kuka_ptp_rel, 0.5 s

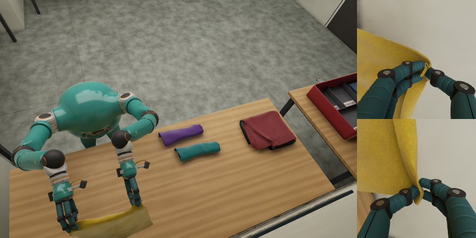R joints 152 47 -62 57 56 -74 48, 756 -111 1271, 94 4 -35, 35 -14 93, 0, tips 0 -3 142, 12 12 147, -12 14 145. L joints 152 46 -62 55 57 -74 -133, 759 105 1272, 94 -6 -35, 35 13 93, 0, tips 0 20 144, 12 5 143, -12 4 144. Torso joints 280. Base. Camera 976 103 2130, -48 27 -83, 38 92 8

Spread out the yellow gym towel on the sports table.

R: PTP_REL {A1 -2.93, A2 0.29, A3 -2.50, A4 0.88, A5 -2.23, A6 5.39, A7 3.00}
L: PTP_REL {A1 -3.60, A2 0.32, A3 -0.83, A4 1.51, A5 -3.21, A6 4.45, A7 2.26}
